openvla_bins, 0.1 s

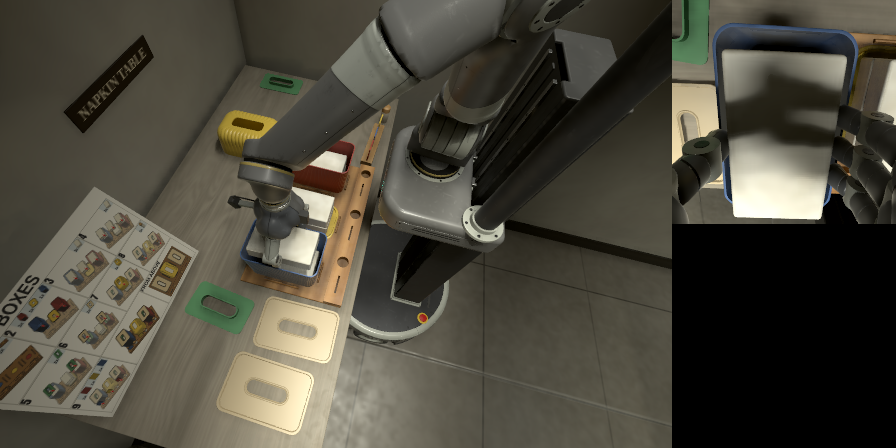R -127 38 733, -6 48 88, 24 -85 48, 85, tips 0 -58 176, 30 51 178, 0 51 178, -30 51 178. Base. Camera 836, 7 -48 -88

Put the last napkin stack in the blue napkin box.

128 129 129 128 128 128 118 128 128 128 128 128 128 128 128 128 128 128 128 128 128 128
